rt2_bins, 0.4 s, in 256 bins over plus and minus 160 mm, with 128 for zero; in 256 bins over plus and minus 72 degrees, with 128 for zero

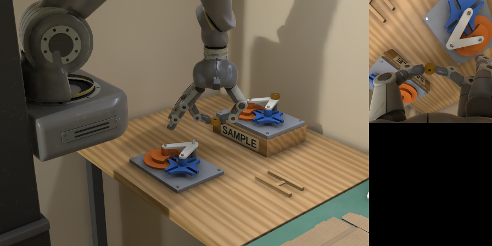R 516 76 95, 0 0 -100, -74 67 0, 22, tips 0 -25 158, 30 110 168, 0 20 160, -30 112 167. Base. Camera -360 -906 674, 57 72 -41, 78 -62 -1

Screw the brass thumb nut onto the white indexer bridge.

0 116 127 130 129 128 156 243 128 128 128 128 128 128 128 128 128 128 128 128 128 128 128
